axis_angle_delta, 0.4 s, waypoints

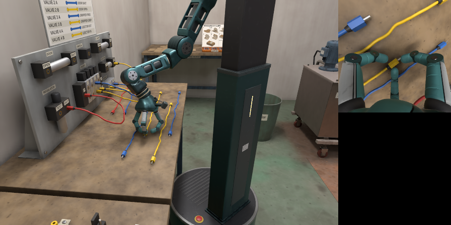R 30 418 811, -28 25 -93, 26 95 18, 32, tips 0 -25 137, 21 12 137, -21 12 136. Base. Camera -690 864 1290, 71 -56 -42, -62 -78 -2

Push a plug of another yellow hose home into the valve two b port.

position: -1.1 -1.1 0.1; rotation: 0.70 0.70 -0.14 0.1; gripper: 3.2; thumb: 0.0 0.0 0.1; index: 0.0 0.0 0.0; middle: 0.0 0.0 0.0
